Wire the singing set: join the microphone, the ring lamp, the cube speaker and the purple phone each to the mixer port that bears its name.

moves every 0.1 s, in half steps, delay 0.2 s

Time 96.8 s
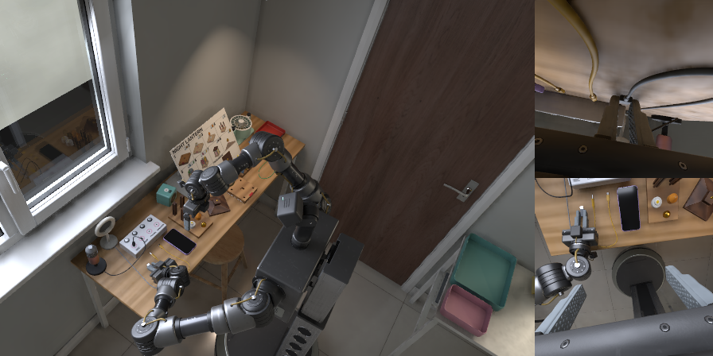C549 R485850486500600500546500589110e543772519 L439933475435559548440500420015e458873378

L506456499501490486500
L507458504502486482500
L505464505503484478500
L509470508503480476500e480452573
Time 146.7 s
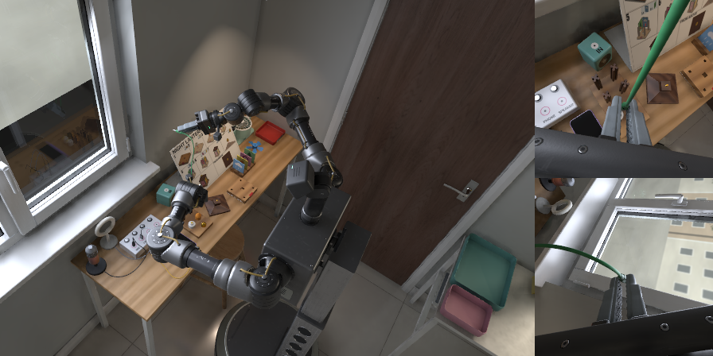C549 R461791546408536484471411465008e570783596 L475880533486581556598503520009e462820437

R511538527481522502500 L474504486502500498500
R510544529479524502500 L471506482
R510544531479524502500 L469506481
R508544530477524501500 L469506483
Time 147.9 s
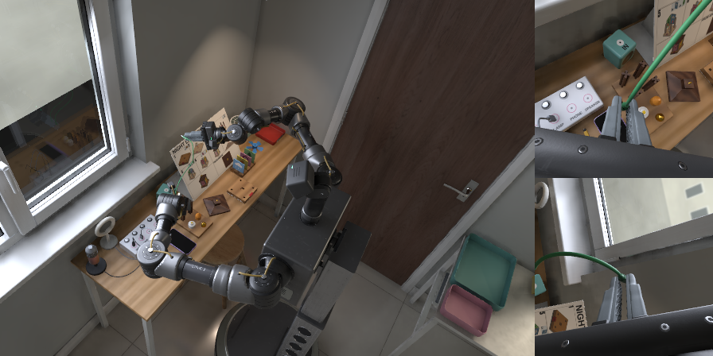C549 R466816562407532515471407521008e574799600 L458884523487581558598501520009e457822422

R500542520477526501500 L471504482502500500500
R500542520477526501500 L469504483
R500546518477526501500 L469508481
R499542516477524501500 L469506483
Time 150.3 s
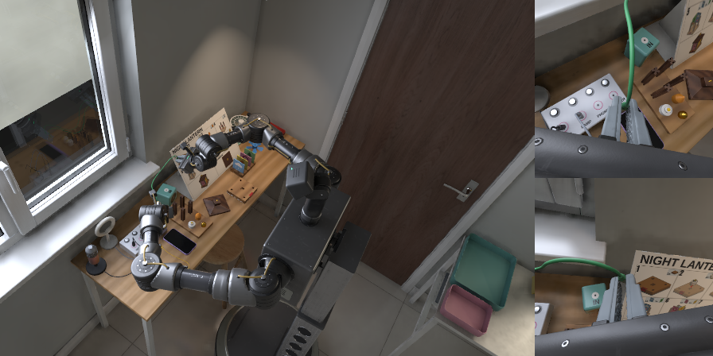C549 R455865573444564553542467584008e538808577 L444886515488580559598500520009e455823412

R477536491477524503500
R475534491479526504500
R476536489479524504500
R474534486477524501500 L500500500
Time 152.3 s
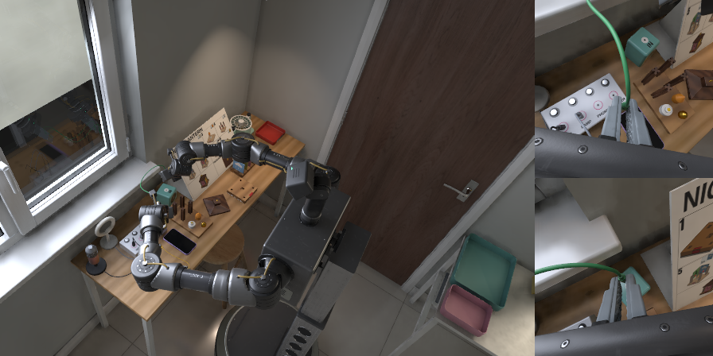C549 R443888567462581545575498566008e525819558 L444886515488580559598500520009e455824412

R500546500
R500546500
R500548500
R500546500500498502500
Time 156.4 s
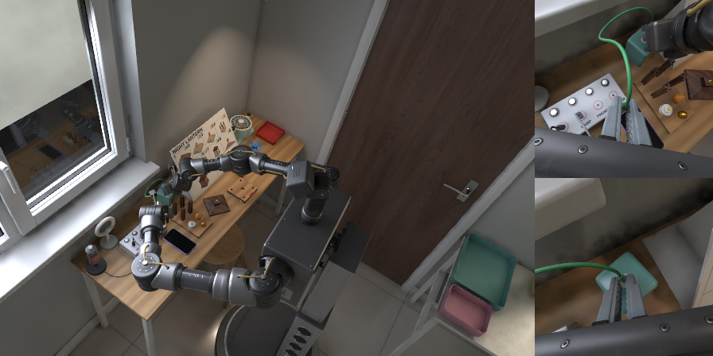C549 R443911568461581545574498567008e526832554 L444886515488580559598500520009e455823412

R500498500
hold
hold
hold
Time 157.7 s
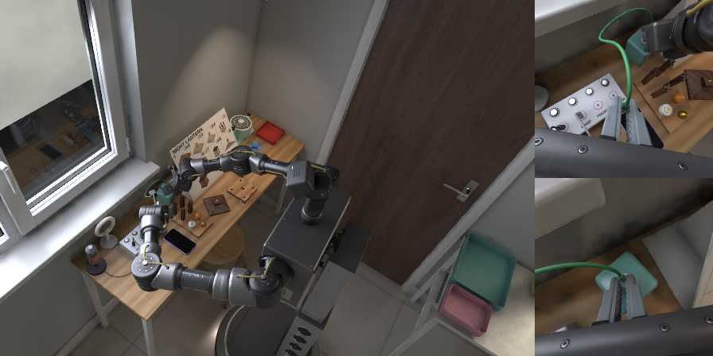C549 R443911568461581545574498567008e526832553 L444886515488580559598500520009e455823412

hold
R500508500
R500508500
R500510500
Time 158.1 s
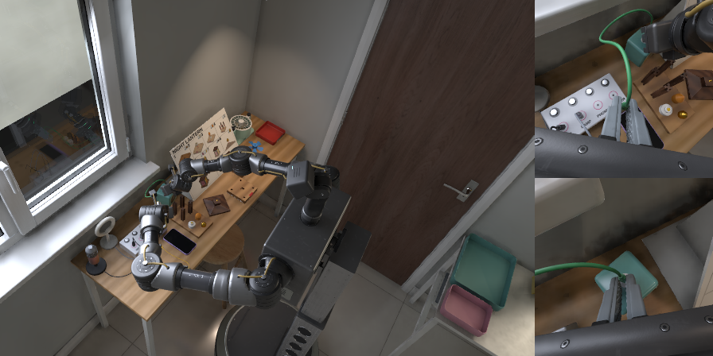C549 R443912568461580545574498567008e526833553 L444886515488580559598500520009e455823412

hold
R500512500
hold
R500514500
hold
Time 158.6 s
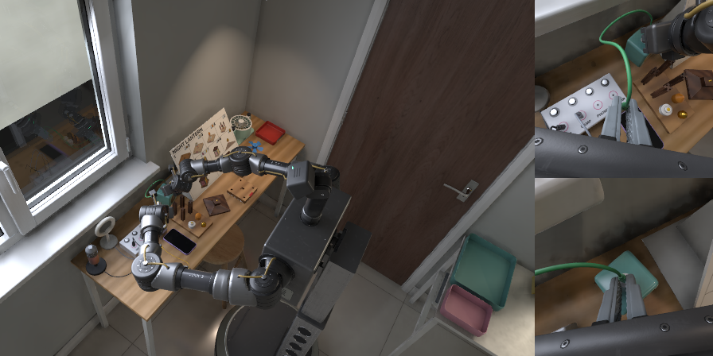C549 R443912568461580545574498567008e526833553 L444886515488580559598500520009e455823412

R500516502
hold
R500518502
hold
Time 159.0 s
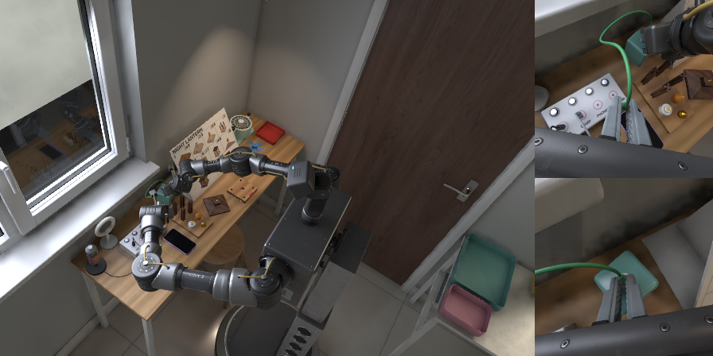C549 R443913568461580545574498567008e526833553 L444886515488580559598500520009e455823412

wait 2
R500508500
R500504500
hold
R500502500
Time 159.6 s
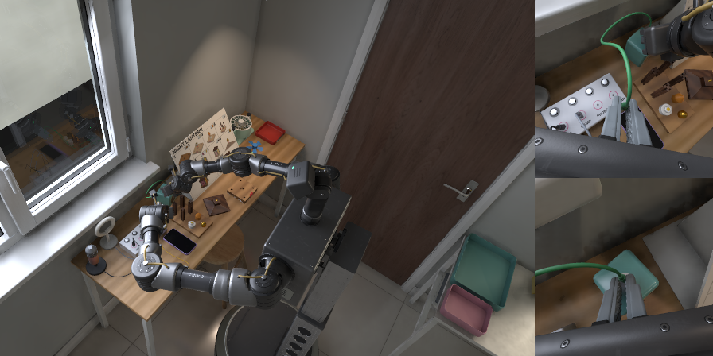C549 R443913568461580545574498567008e526834553 L444886515488580559598500520009e455823412

R500500500
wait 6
R500498500
hold
R500496500
hold
hold
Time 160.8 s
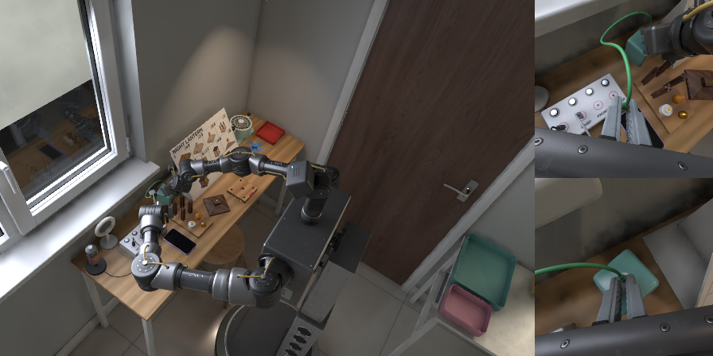C549 R443913568462581544574498567008e526833553 L444887515488580559598500520009e455823412

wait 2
R500498498500500500515
R500498498500500500514
hold
R502502500
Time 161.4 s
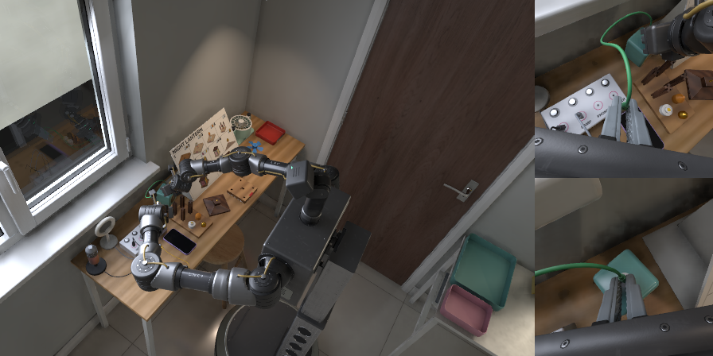C549 R443913567462581544574498567022e526833553 L444886515488580559598500520009e455823412

hold
R502500500
R505488495
R508474490
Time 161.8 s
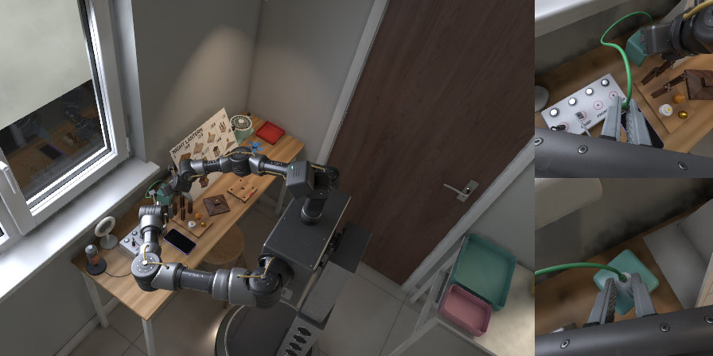C549 R443913568462581544574498567022e526833553 L444887515488580559598500520009e455823412

R511456486
R512444482500498500500
R512438482500496500500
R514440481500492498500e503464523
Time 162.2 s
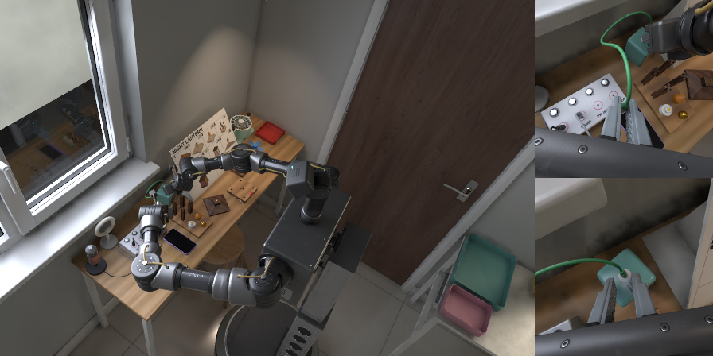C549 R445906565461581544574499567022e528830557 L444886515488580559598500520009e455823412

R518444483500486498500
R522452484499482496500
R528458486499478496500
R535462489499472494500
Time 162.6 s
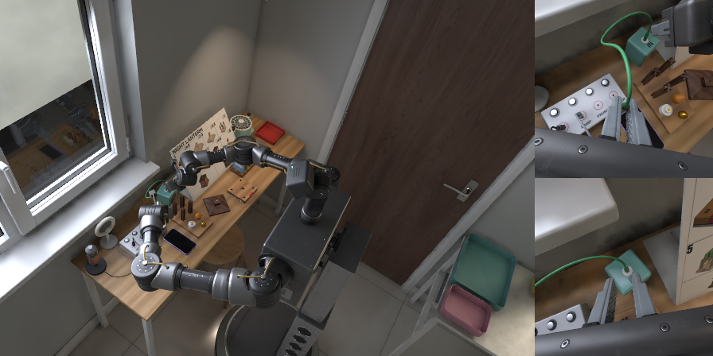C549 R449895562458581541568498574022e530824563 L444886515488580559598500520009e455823412

R542464495499468494500
R546466496497464493500
R548470496497462493500
R547476498497460493500
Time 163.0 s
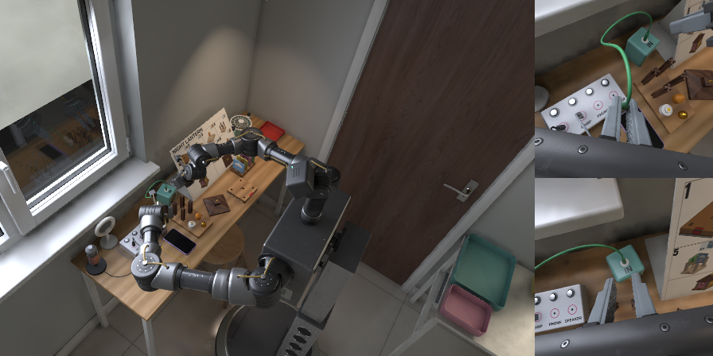C549 R456887560454583531551496586022e537820574 L444886515488580559598500520009e455823412

R546482498499458494500
R544490495499458494500e551486546
R540496494497460493500
R536498494497460493500
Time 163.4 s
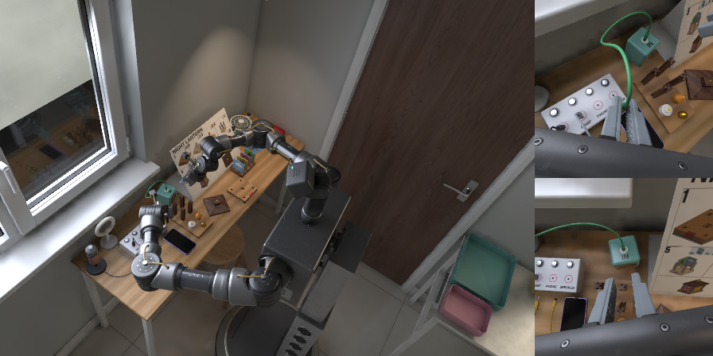C549 R465883559450585517525495597022e548818584 L444886515488580559598500520009e455823412

R536502494497462493500
R536502494499462494500
R534502493497464495500
R534502495497464495500
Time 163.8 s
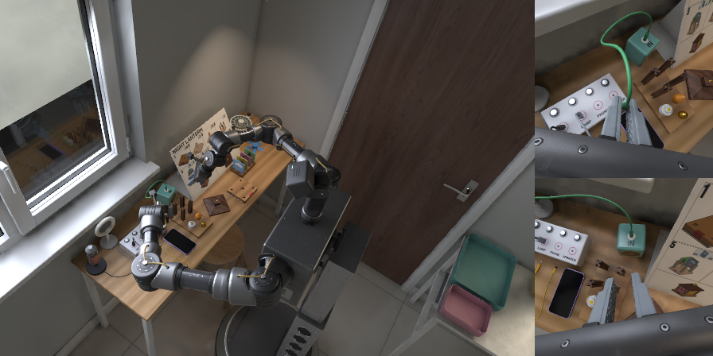C549 R473884558452587503499495600022e556817590 L444887515488580559598500520009e455823412

R534504495499466496500
R534506495499466494500
R532508495499466494500
R529508496499466494500
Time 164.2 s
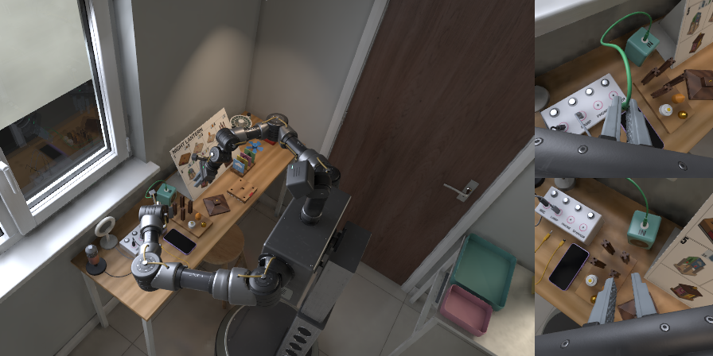C549 R479884557455589491475497597022e562817594 L444886515488580559598500520009e455823412

R528510496499468496500
R523512497499472496500
R519510498499478496500
R513506497498484498500
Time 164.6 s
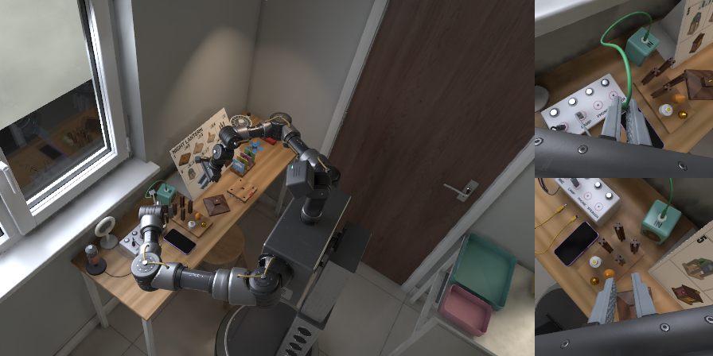C549 R485886556461590482454498589022e566817596 L444886515488580559598500520009e455823412

R507504497
hold
hold
hold
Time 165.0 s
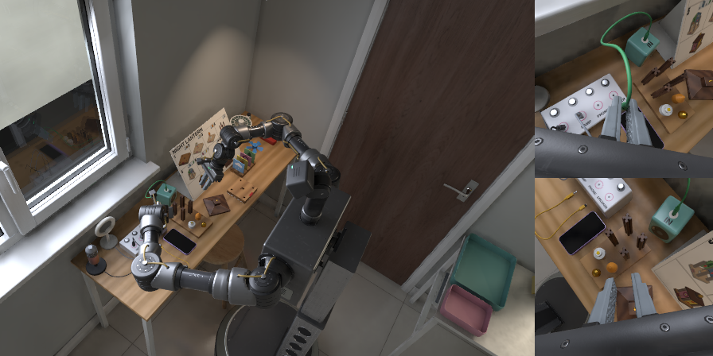C549 R486887556464591478448500585022e567817596 L444886515488580559598500520009e455823412

R500498500500500500528 L499504506500492500500
L495512513500484500500
L493520521500474500500
L493524525500466500500
L495528525500462500500
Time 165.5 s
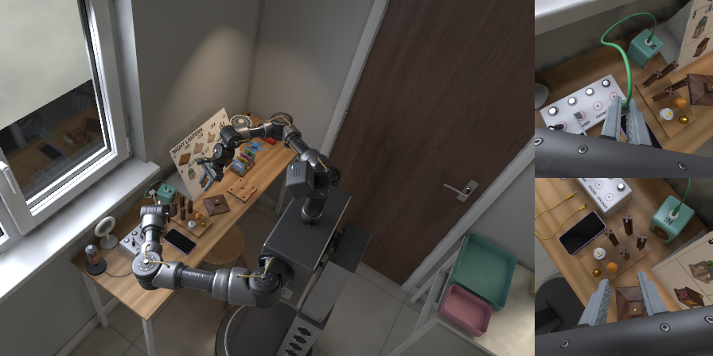C549 R486887556464591478448500585050e567817596 L443889517482580558596500530009e456825415

L491532521500462500500
L490534516500464502500
R500500498 L491536514500464502500
L493538513500468500500
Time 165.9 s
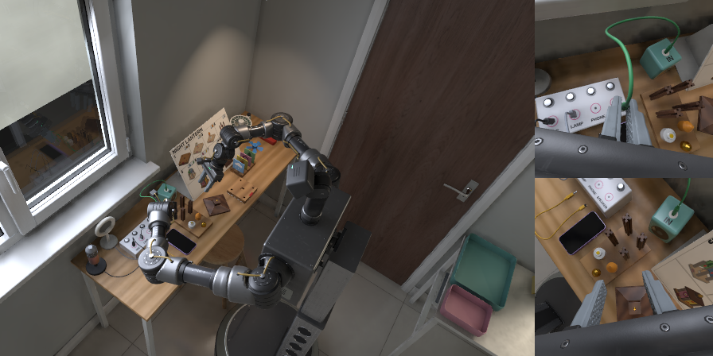C549 R486887556464591478448500585050e567817596 L441895522468580551585500553009e459830424

L492540510500472500500
L490540506500476500500e518520529
L491542504500480500500
L491546502500486500500
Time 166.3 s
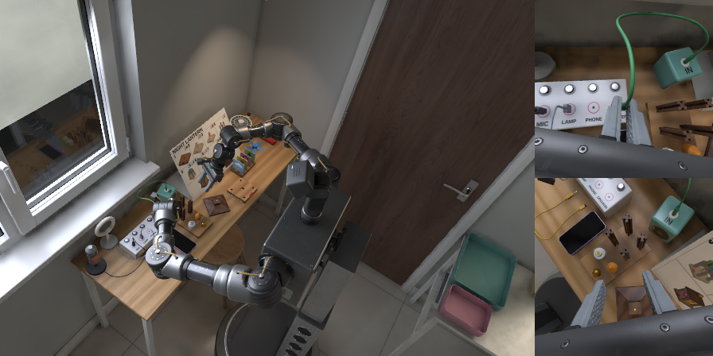C549 R486887556464591478448500585050e567817596 L439903524459580544573500569009e464835431

L493550503500490500500
L494548501500492502500
L496544501500494502500
L496534499500496500500
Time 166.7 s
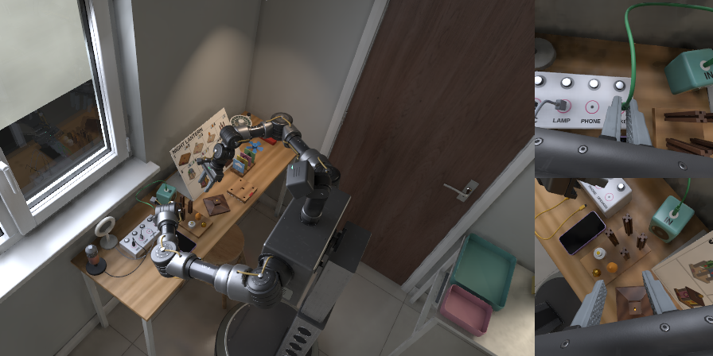C549 R486887556464591478448500585050e567817596 L438912524455580540567500575009e467840434

L500526500502496500500
L500514500
hold
hold
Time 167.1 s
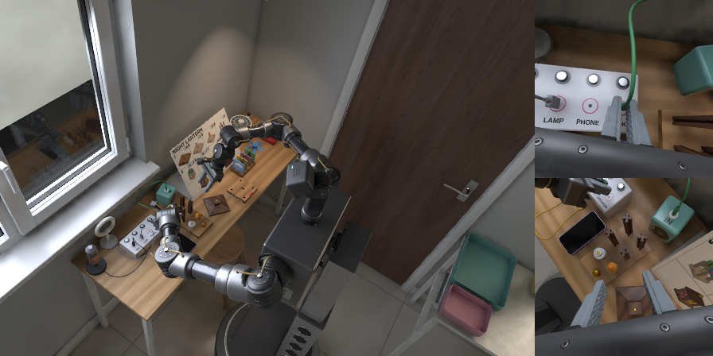C549 R486887556464591478448500585050e567817596 L437918524454580539565500576009e469843435

hold
L500500500
L500500502
hold
L500500502
L498502500
L500504500
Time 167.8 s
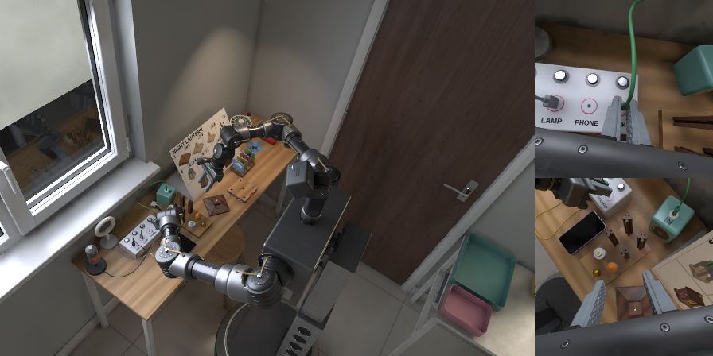C549 R486887556464591478448500585050e567817596 L437918525454580539565500576009e470844436

L500504498
hold
L500502498
hold
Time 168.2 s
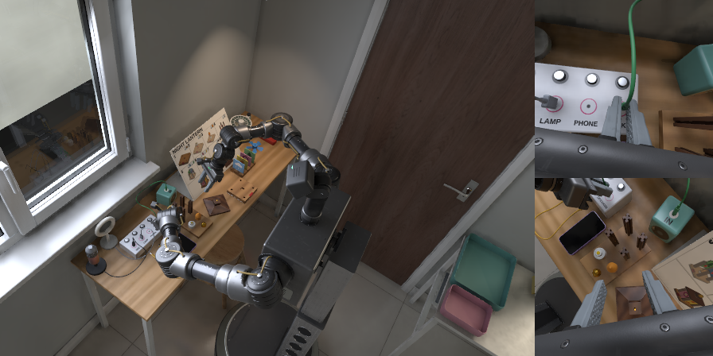C549 R486887556464591478448500585050e567817596 L437919525454579539565500576009e470844436

L500504500
hold
L500502500
L500502500
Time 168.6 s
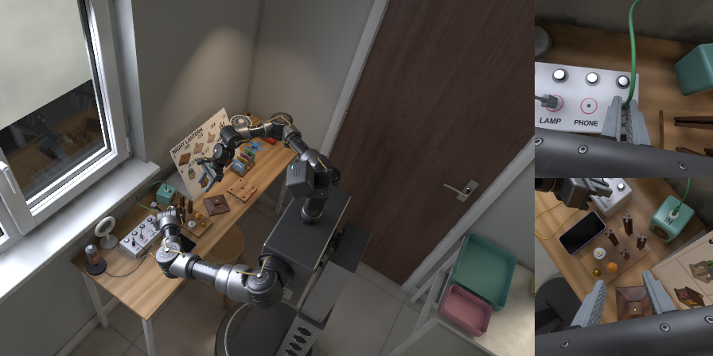C549 R486887556464591478448500585050e567817596 L437919525454580539565500576009e470844436

hold
L500502500
L500502500
hold
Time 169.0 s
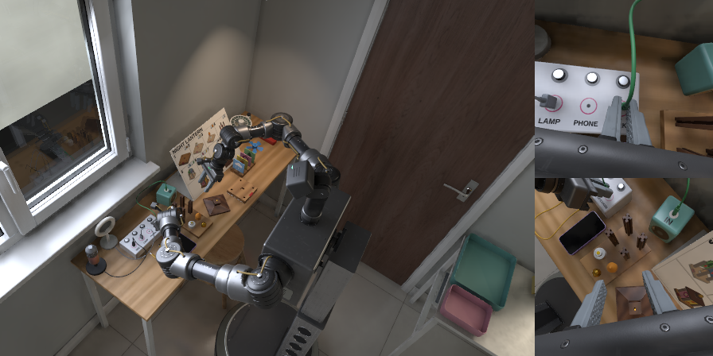C549 R486887556464591478448500585050e567817596 L437920525454580539565500576009e470844436

L502502500
hold
L502504500
hold
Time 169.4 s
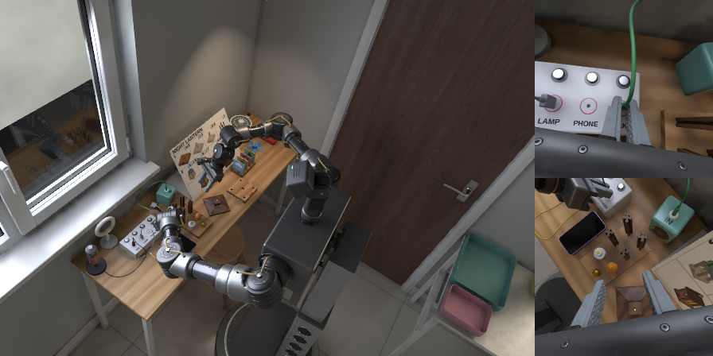C549 R486887556464591478448500585050e567817596 L437920525453579539564500576009e470845436

hold
L502504500
Le499494506
Re496492499 L500506500
L500500500e500502498
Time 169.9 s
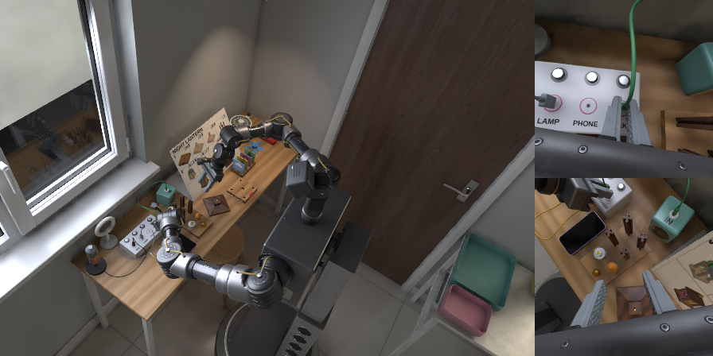C549 R486887556464591478448499585050e566817596 L437921525453579539564500577009e470844436

hold
hold
hold
hold
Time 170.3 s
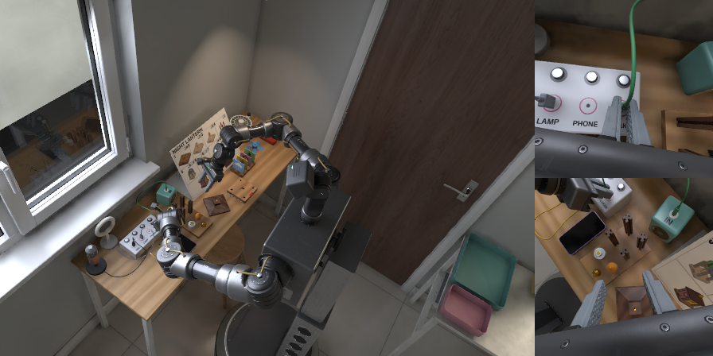C549 R486887556464591478448500585050e566817596 L437921525454580539565500576009e471845436

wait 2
L502500500
L502502500
hold
L502504500
L502506500
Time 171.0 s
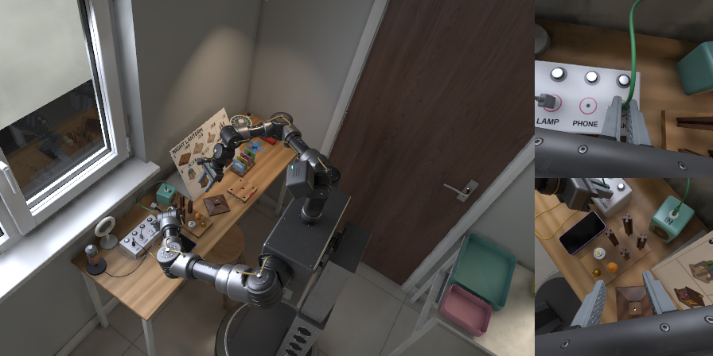C549 R486887556464591478448500585050e566817596 L437921525453579539564500576009e471845436

hold
L500506500
L500506500
L500508500
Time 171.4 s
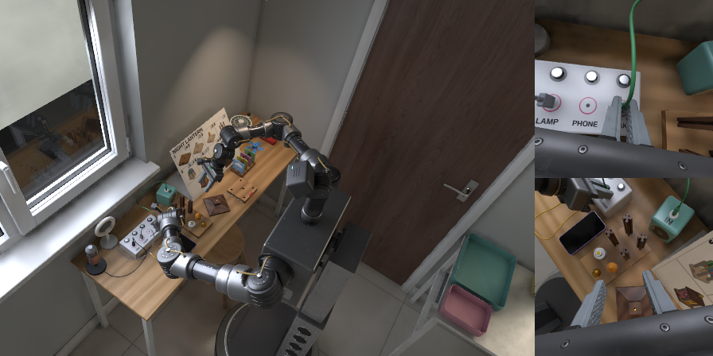C549 R486887556464591478448500585050e566817596 L437921525453579539564500576009e471845436

L502508500
L502510500498500498500
L502510500
L502510500
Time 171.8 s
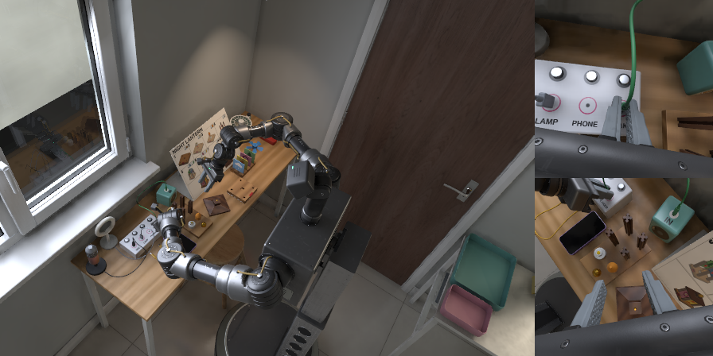C549 R487887556464591478448499585050e566817596 L437921525453579539564500577009e471845436

L502512500
hold
L502514500
hold
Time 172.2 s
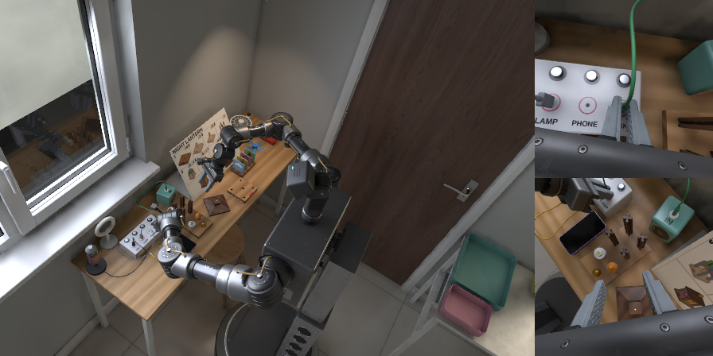C549 R487887556464591478448499585050e566817596 L437922525453579539564500577009e471846437

L502516500
L502514500
L502512500
hold
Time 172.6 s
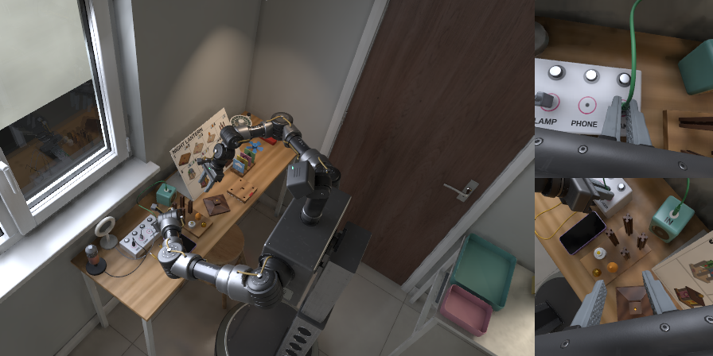C549 R487887556464591478448499585050e566817596 L437923525453579539564500577009e472846437

L502510500
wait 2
L502508500
L502504500
L502502500
L502498500
hold
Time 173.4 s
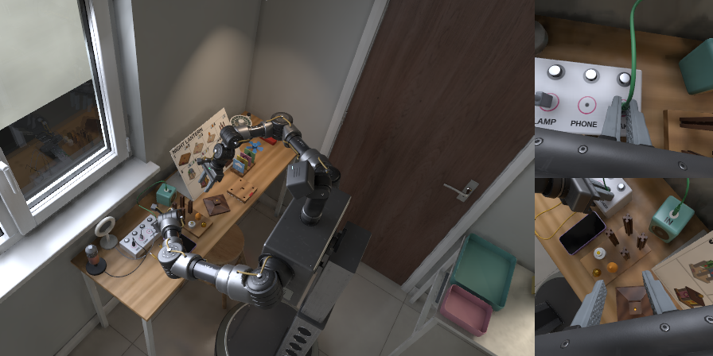C549 R486887556464591478448500585050e566817596 L437923525454580539564500577009e471846437

L502496500
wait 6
L502494500
hold
hold
hold
hold
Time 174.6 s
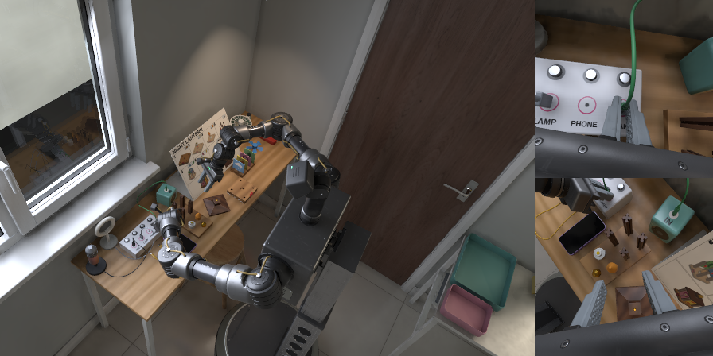C549 R486887556464591478448500585050e566817596 L437923525454580538564500577009e472846437

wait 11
L502494500
L502492500
hold
hold
hold
hold
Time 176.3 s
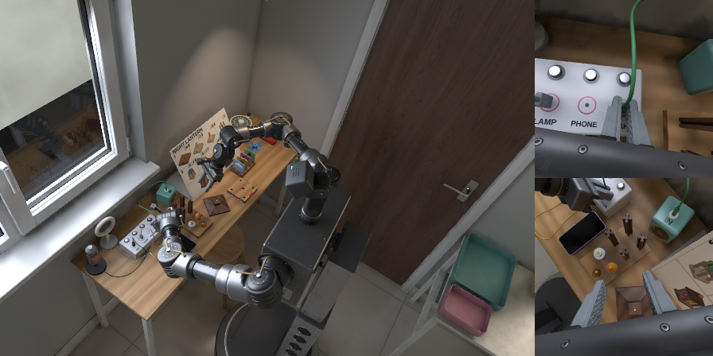C549 R486887556464591478448500585050e566817596 L437922525454580538564500577009e471846437

hold
L502496500
L502498500
hold
L502500498
L502498498
L502498498502500500514
L502496498502500500507
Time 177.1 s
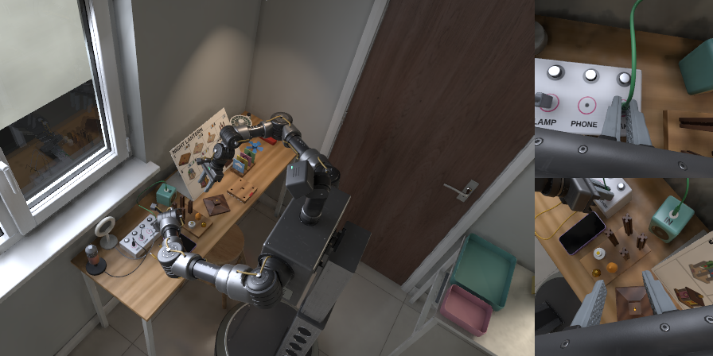C549 R486887556464591478448500585050e566817596 L437923525454580539565500576009e472846437

hold
hold
hold
hold
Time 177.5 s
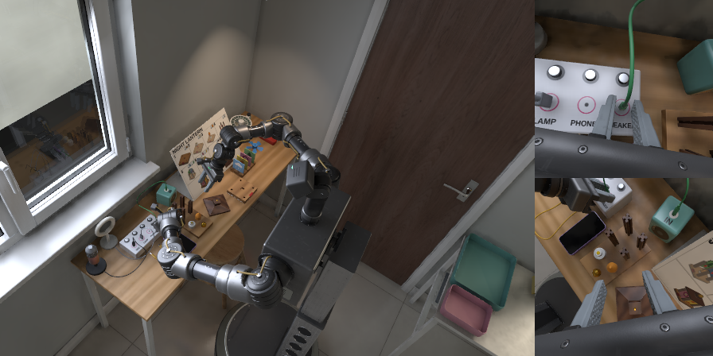C549 R486887556464591478448499585050e567817596 L437922525454580539565500576016e471846436

L498502500498500500506
hold
L500498500
hold
